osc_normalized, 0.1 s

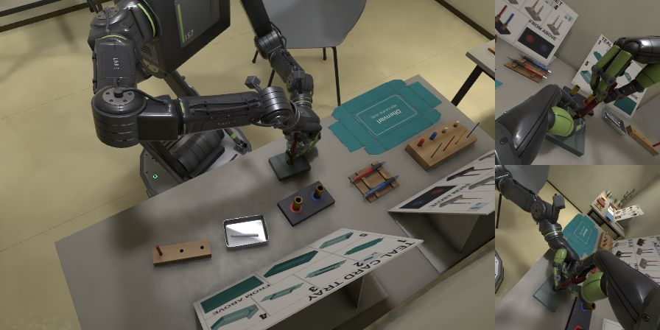R 484 -85 880, 0 0 -100, 34 94 -1, 5, tips 16 35 124, 24 54 125, 6 56 125, -10 43 56, -22 42 51. L 483 -78 807, 0 -95 -31, -100 0 0, 0, tips 15 -37 124, 16 -57 126, 6 -45 63, -10 -42 56, -22 -41 51. Base. Camera 713 -633 1640, -31 45 -84, 80 60 3

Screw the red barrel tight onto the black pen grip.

[0.005, 0.001, -0.005, -0.001, -0.001, -0.196, 1.00, 0.000, 0.006, 0.000, 0.000, 0.000, 0.000, 0.000, 0.000, 0.000, 0.000, 0.000, 0.000, 0.000, 0.000, 0.000, 0.000, 0.000, 0.000, 0.000, 0.000, 0.000, 1.00, 0.006, 0.002, 0.000, 0.000, 0.000, 0.000, 0.000, 0.000, 0.000, 0.000, 0.000, 0.000, -0.003, -0.006, 0.001, 0.000, 0.000, 0.000]
